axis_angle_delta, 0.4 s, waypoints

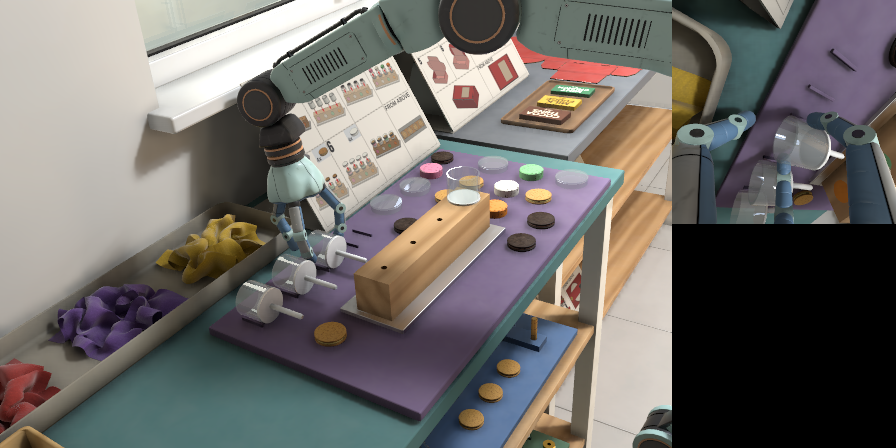R 587 203 44, -21 0 -98, -98 2 21, 64, tips 0 -45 147, 33 19 148, -32 18 148. Base. Camera -99 985 651, 55 -68 -48, -81 -58 -10

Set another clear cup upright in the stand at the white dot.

position: 0.0 0.0 0.0; gripper: 4.4; thumb: 0.0 0.0 0.0; index: -2.0 -0.7 -0.6; middle: 1.9 -0.8 -0.6
